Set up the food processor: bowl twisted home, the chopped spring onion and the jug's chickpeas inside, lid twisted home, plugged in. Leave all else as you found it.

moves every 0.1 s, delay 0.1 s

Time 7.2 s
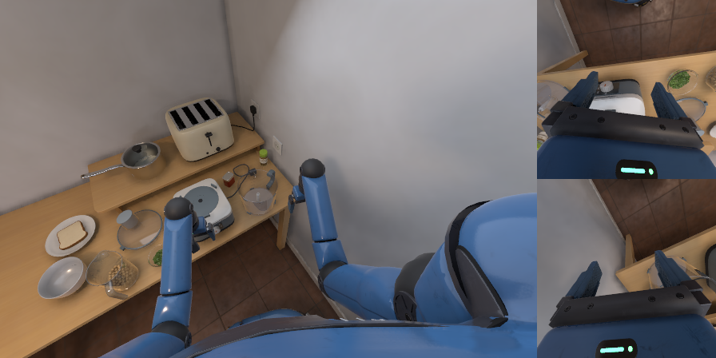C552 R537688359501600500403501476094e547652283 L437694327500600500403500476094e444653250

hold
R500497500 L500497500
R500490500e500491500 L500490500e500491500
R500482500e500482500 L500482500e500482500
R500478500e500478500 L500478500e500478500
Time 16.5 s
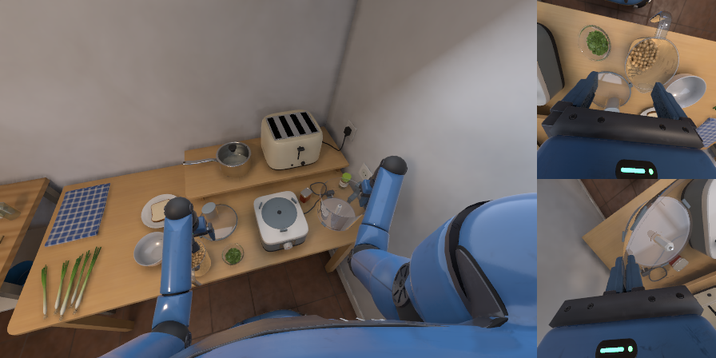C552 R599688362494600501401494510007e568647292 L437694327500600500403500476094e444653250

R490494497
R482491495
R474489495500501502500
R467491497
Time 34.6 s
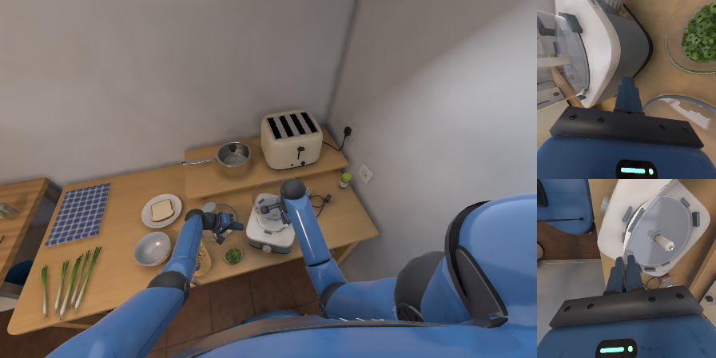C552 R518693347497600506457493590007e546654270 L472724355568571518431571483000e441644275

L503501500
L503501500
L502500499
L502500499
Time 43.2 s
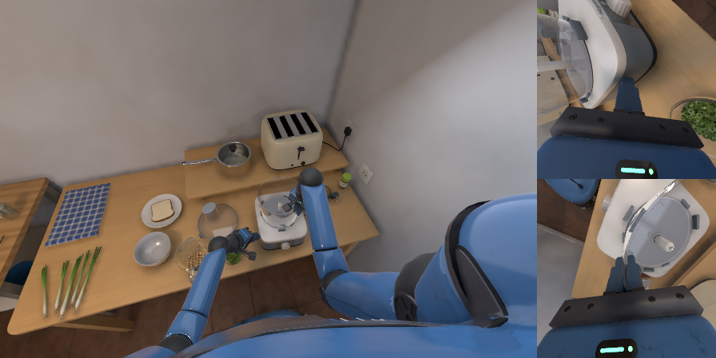C552 R531693357494600504422493562007e548653278 L490724344553571547446571454000e448655243

L506502498499500500500
hold
hold
hold
R497498498500500500500
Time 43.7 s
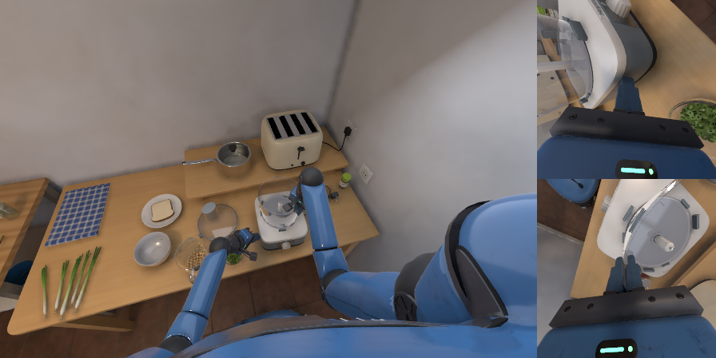C552 R532693357494600504421493561007e548653278 L490724344552571548447571453000e448655242

R496498497500502500500
R496498497500503500500
R496498496500503500500
R496498496500503500500
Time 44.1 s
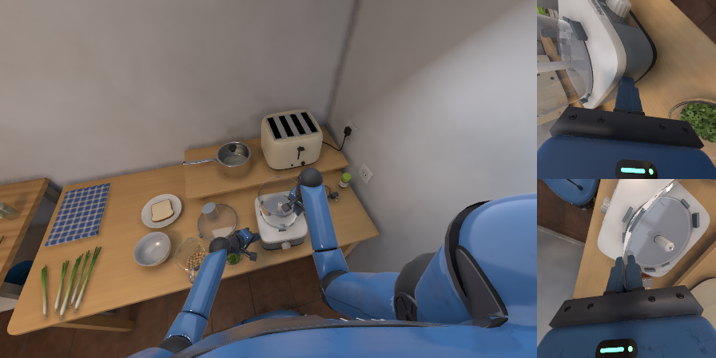C552 R531693356494600504423493564007e547653277 L490724344552571547447570453000e448655242

R495499496500504501500
R494499495500505501500
R494499495500505501500
R494499495500505501500
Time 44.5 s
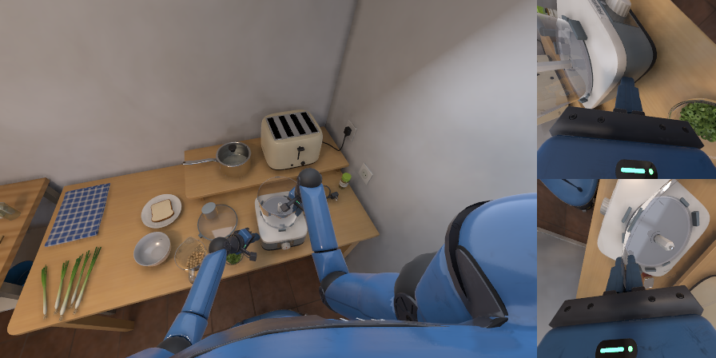C552 R530692355495600504426493567008e547653277 L490724344552571548446570453000e448655242

R494500495500505501500
hold
R494500496500504501500
hold
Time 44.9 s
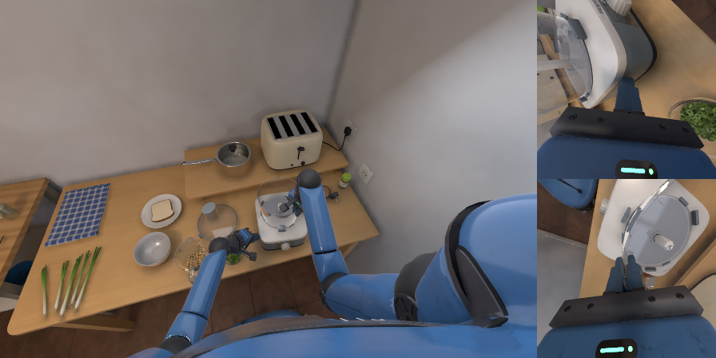C552 R530692355495600505428493569008e547653276 L490724343552571548446570453000e448655241

R494501496500504502500
hold
R495501496
R494501496500503501500
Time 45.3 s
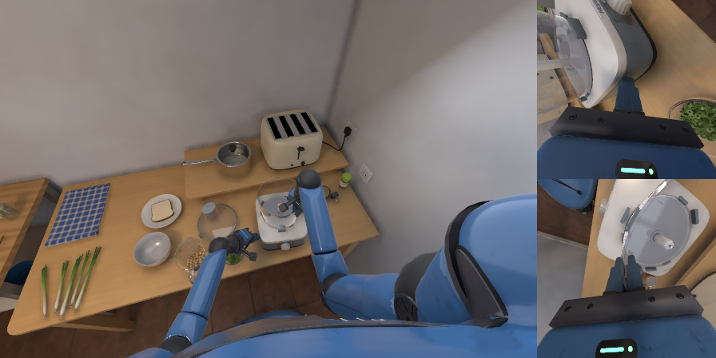C552 R530692355495600505429493570008e547653275 L490724343552571548446570453000e448655241

R493501496500504501500
R493501496500504502500
R494502496500504502500
R494502496
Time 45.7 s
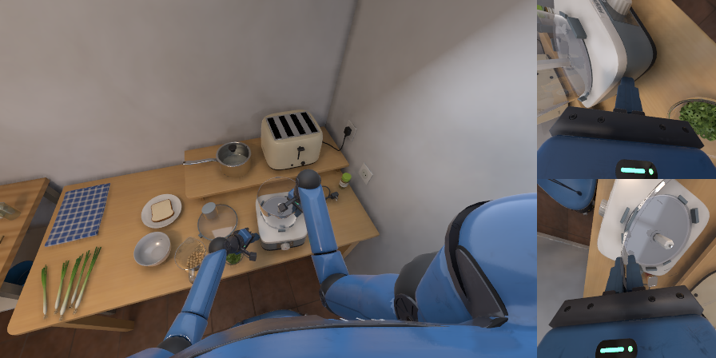C552 R530692354496600505431493572009e547653275 L490724344551571548446570453000e448655242

hold
hold
R494503496500501501514 L506501498
R494504496500500501523 L504501498
R494504497500499501500 L503501498
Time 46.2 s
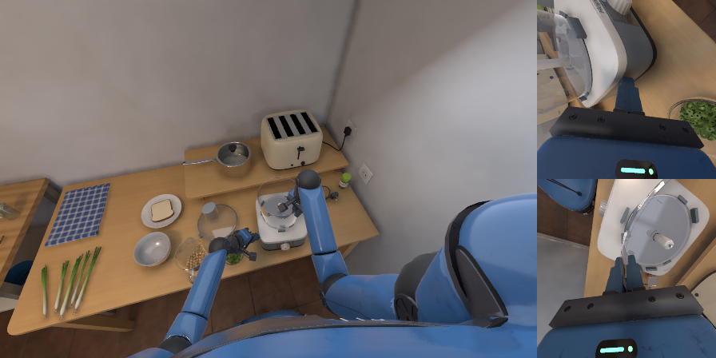C552 R530692354496600505431493572008e547653275 L489724343551571548446570453000e447655241

R494504497500499501528 L502501497
L499501498
L496500499
R500500499500500500500 L494497499
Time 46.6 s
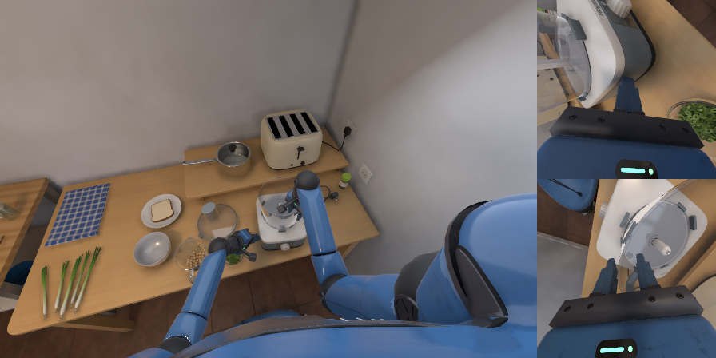C552 R528693354495600505429493570036e547654275 L490724343552571547446570454000e447655242

L493494498500500500514
R502497500501500500500 L488488498500500500507
R501491500502500501500 L482484496499499500509
R500482500503500501500 L480487496496496502500
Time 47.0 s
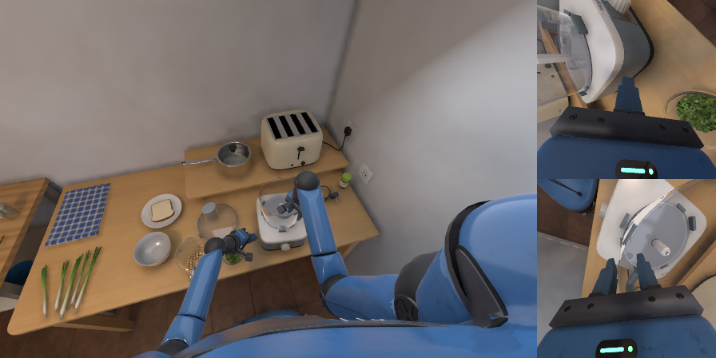C552 R528692354495600505429493570036e547654274 L486721342553571547446570453000e447655239

R501474500505500501500 L482492497492493504514
R508472497509500502500 L487499500489492505500
R516475493512500503500 L492504502488492505505
R522482492512496502500 L494505501488491505500
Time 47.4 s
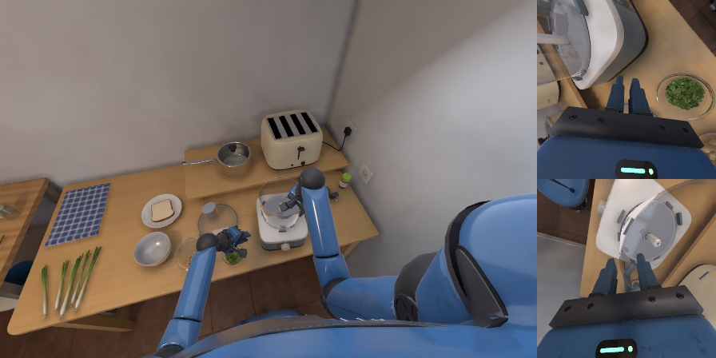C552 R530682353493599514429485569036e548654272 L479718341545578543448562442014e447655238

R524490493509492499500 L493505501489491505505
R523497496506489497500 L493506501489491505500
R520502499504487496500 L492505501489491505500
R519504500502486495500 L492505501488491506500
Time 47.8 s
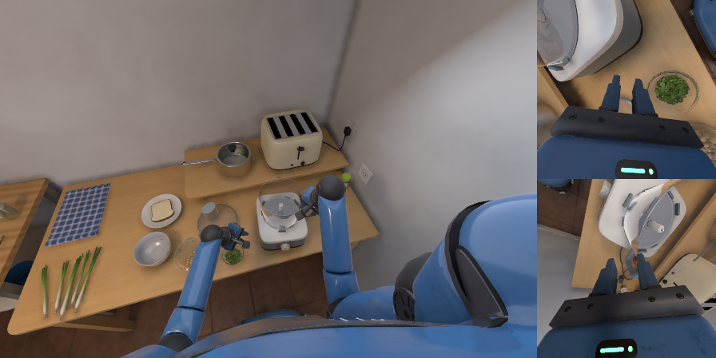C552 R540677350490596527422476558036e550655263 L475720342534588534453547425024e447654244

R520504499502486495500 L493505501488492506500
R521504499502486495500 L494506500488492505500
R521504500502486495500 L494505500489491505500
R520504500503486495500 L493504500489491505500
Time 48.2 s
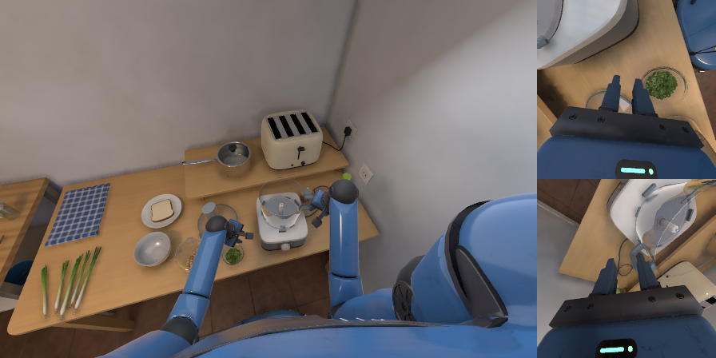C552 R549679350491595528410480539036e551655260 L472723342522595521461528413024e449653252

R520504499503486495500 L493504500488491505500
R520504499502486494500 L494504500488491505500
R520504499502486494500 L494504500489492505500
R520504499502486495500 L494504500489492505500
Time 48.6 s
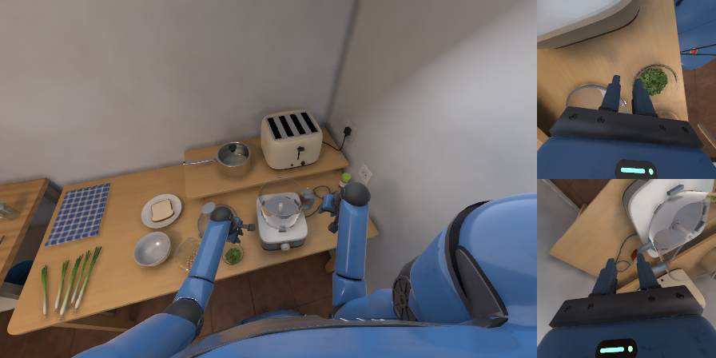C552 R558681350492595530402486517036e551655260 L469725342513599506472509404024e450650262

R520504499502486495500 L494503500488491505500
R519504500503486495500 L494503500488491505500
R519504500503486495500 L493504500489492506500
R518503499502488495500 L494503500490492505500
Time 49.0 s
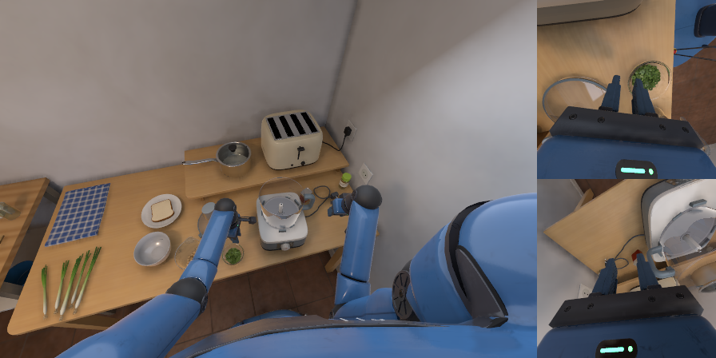C552 R567683349492594532400493495036e551655259 L466727342506599489485490402024e452645273

R515502499502490496500 L496502500491493504500
R511501499501492497500 L496501500494495503500
R507501499501495498500 L498500500497497502500
L499500499
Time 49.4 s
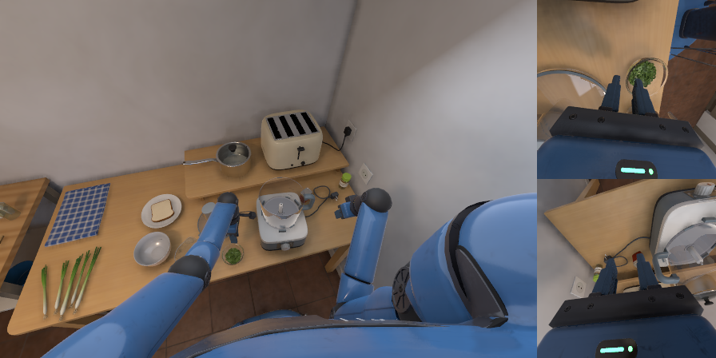C552 R574684349492594533402499479036e551655260 L464728342501597477496477403024e453638284

hold
hold
R500499500 L500500500
hold
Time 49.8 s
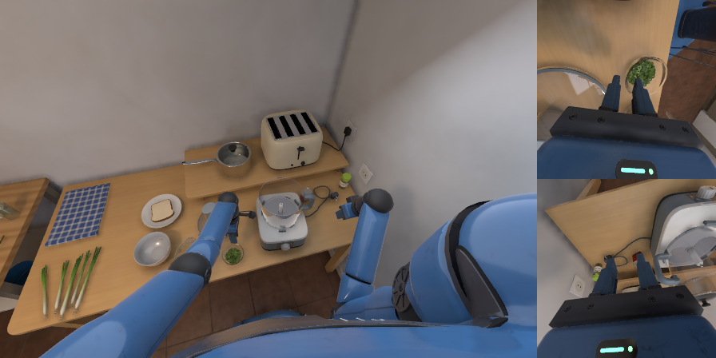C552 R574684349492594534403500477036e551655260 L464728342500597476498476403024e454638285

hold
hold
R501500500
hold
hold
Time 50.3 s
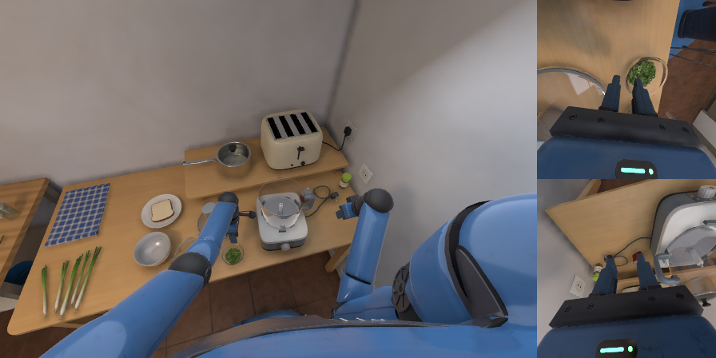C552 R575684349492594534403500477036e551655260 L464728342500597476498476403024e453637285

hold
L500502499
L499504499
L498508498
L497512497
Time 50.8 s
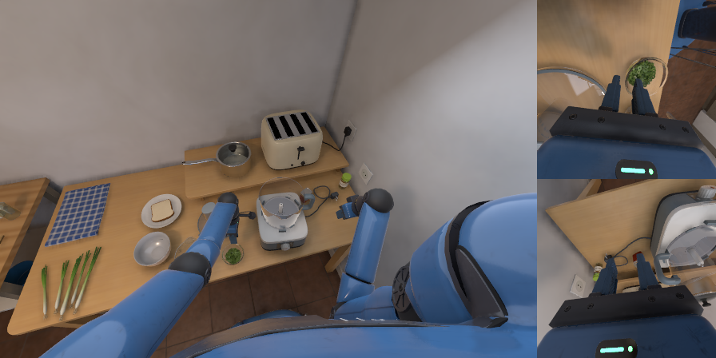C552 R575684349492594534403500477036e551655260 L464729342500597476498476403024e454637285

L497515496499499501500
L497516497
L499515497
L500512496
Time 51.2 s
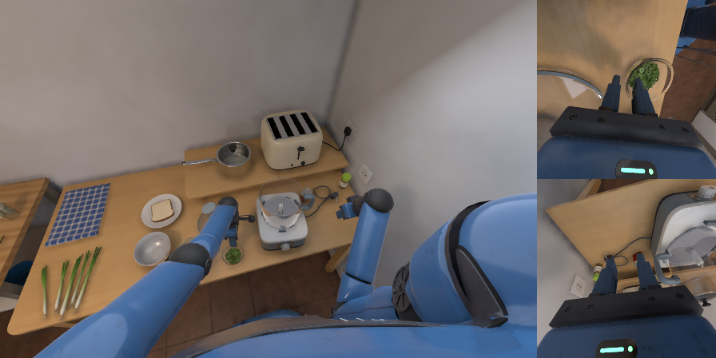C552 R575684349493594534403500477036e551655260 L463735341500597475499475403024e454633290

L500507497
L500504498e501493507
hold
L500500499
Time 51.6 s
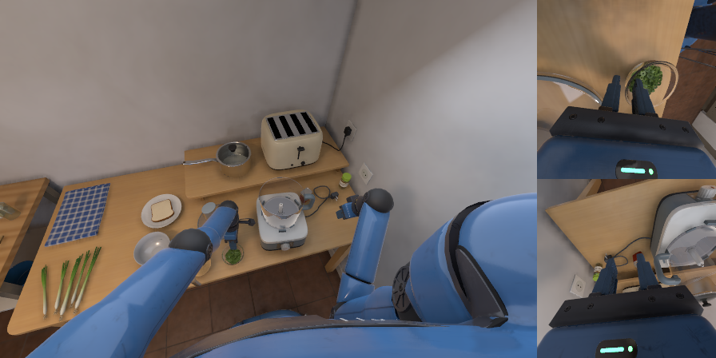C552 R575684349492594534403500477036e551655260 L463739339500597475499475403024e455627296

hold
L500500500501500500493
hold
L500499500500500500500
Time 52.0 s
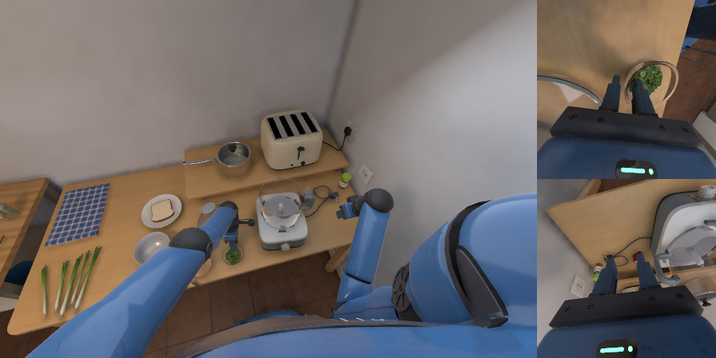C552 R575684349492594534403500477036e551656260 L463740339500597476499476403024e455627296

L500500500500500500504
L500500500500500500504
L500500499500500500504
hold
hold
